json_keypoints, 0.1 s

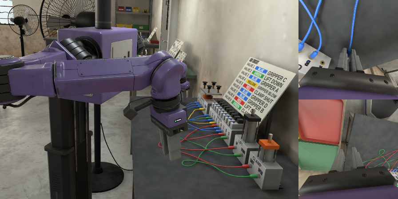R 426 -360 213, 14 14 -98, -70 72 0, 23. L 256 673 35, 14 24 -96, -87 50 0, 12. Base. Camera 554 -974 541, -29 91 -30, 95 32 5
{"right": {"points": [409.7, -376.5, 330.5, 441.5, -375.2, 212.9, 411.4, -344.4, 212.9]}, "left": {"points": [239.6, 644.3, 150.5, 242.1, 681.3, 35.3, 270.0, 665.4, 35.3]}, "base": [0.0, 0.0, 0.000]}

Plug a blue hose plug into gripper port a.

{"right": {"points": [409.6, -376.7, 330.6, 441.4, -375.4, 212.9, 411.3, -344.5, 213.0]}, "left": {"points": [241.2, 644.4, 155.4, 254.2, 676.8, 40.2, 269.8, 664.2, 40.2]}, "base": [-0.1, 0.0, 0.000]}
